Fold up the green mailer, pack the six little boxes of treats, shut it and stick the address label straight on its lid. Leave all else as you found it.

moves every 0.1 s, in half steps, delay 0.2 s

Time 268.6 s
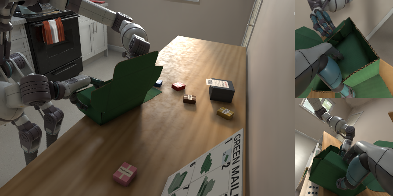C532 R450617437536585538557448564069t521513653i530603654m505602654e315625404 L484634470516598487555502584115t524510651i530378656m506370654e464576605

hold
Rm500500501 Li501500500
Rm500501501
Li501499500
Rm500501501
hold
Rm500501501 L500514500t500489504i500501500m500502500
Rm500502501 L501502503500502500500t498487503i500502499m500505500
L506488506500504500500t498489502i500501499m500505500
L519478515497506501500t499495500i500502499m500505500
L534472526497510501500t499498499i500503499m500505500
L541472529497512501500t499497499i500504500m500505500
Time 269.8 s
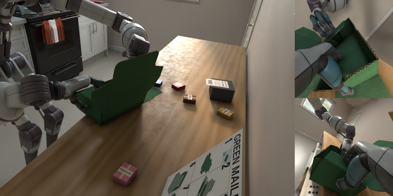C532 R450618437535585538557448564071t521513653i530603654m506605655e315625404 L485632471516598487556502583101t523499654i530380655m506375654e464575606

Rm501498501 L542474523498512499500t499496500i500505500m500505500
L537482511500510500500t499494500i500506500m500505500
Rm501498500 L529488498500510500500t500494500m500505500e510488482
Rm501497500 L520496493500510500500i500505500m500505500
L514500492500508500500t500496500i500506500m500505500
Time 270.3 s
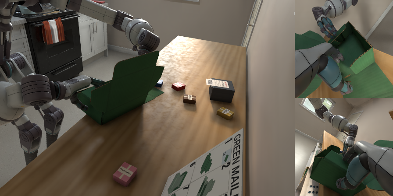C532 R450618437535586538557448564071t521513653i530603654m506605655e315625403 L495625476515597483564504577088t522494653i529388654m506383654e465572605

Rm500496500 L507502492t500496500i500506500m500505500
Lt500496500i500505500m500505500
Rm500496500 Lt500496500i500505500m500505500
Rm501495500 Lt500496500i500505500m500505500
L498502499t500496500i500505500m500505500
